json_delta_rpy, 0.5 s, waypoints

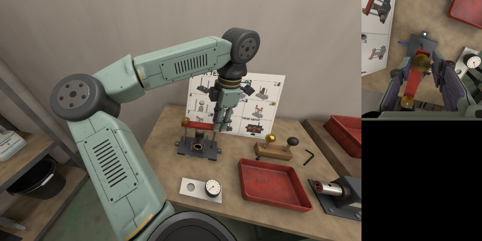R 604 -49 172, 0 0 -100, -96 -29 0, 40. Base. Head 11 41. Camera 238 17 484, 74 15 -66, 20 -98 0

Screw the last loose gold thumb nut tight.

{"arm": {"position": {"x": 0.1, "y": -0.2, "z": 0.0}, "rotation": {"roll": 0.0, "pitch": 0.0, "yaw": 61.2}}, "base": {"forward": 0.0, "left": -0.1, "turn_left": 0.0}}
